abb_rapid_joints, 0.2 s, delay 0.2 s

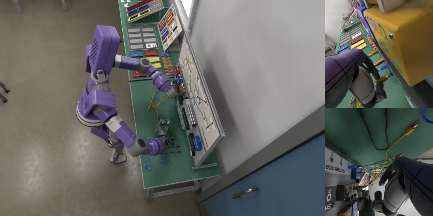R joints 70 54 -108 76 17 56 -107, 457 -150 146, 52 76 39, -32 60 -73, 6, tips 18 32 106, 18 62 107, 6 44 74, -10 41 66. L joints 85 3 -91 61 47 -107 146, 544 54 150, 18 1 -98, -8 -100 -2, 1, tips 19 -34 107, 19 -56 108, 6 -45 62, -10 -43 56. Torso joints 525. Base. Camera 153 -886 1576, 17 50 -85, 98 -19 8
T_ROB_R: MoveAbsJ [69.7,53.9,-107.5,75.6,17.0,55.9,-107.2], vmax, fine, tool0;
T_ROB_R: g_MoveTo 6.3;
T_ROB_R: Set_thumb [17.7,31.6,106.2];
T_ROB_R: Set_index [17.9,62.2,107.3];
T_ROB_R: Set_middle [6.1,43.5,74.3];
T_ROB_R: Set_ring [-10.1,40.6,66.0];
T_ROB_L: MoveAbsJ [84.8,2.8,-91.2,61.1,47.0,-107.0,146.1], vmax, fine, tool0;
T_ROB_L: g_MoveTo 1.1;
T_ROB_L: Set_thumb [19.2,-34.2,106.7];
T_ROB_L: Set_index [19.0,-55.5,107.7];
T_ROB_L: Set_middle [6.3,-45.1,62.4];
T_ROB_L: Set_ring [-10.0,-43.2,55.6];
Set_torso [524.9];
Set_base [0.0,0.0,0.0];

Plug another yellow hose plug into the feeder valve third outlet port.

T_ROB_R: g_MoveTo 6.6;
T_ROB_R: Set_thumb [17.4,30.9,106.7];
T_ROB_R: Set_index [18.5,62.8,107.7];
T_ROB_R: Set_middle [6.1,43.8,74.9];
T_ROB_R: Set_ring [-10.1,40.8,66.2];
T_ROB_L: MoveAbsJ [84.9,2.4,-91.2,59.6,46.9,-106.4,145.2], vmax, fine, tool0;
T_ROB_L: g_MoveTo 0.0;
T_ROB_L: Set_thumb [19.7,-40.3,104.2];
T_ROB_L: Set_index [19.7,-51.2,105.5];
T_ROB_L: Set_middle [6.3,-45.1,62.3];
T_ROB_L: Set_ring [-10.0,-43.2,55.5];
Set_base [-0.1,0.0,0.0];
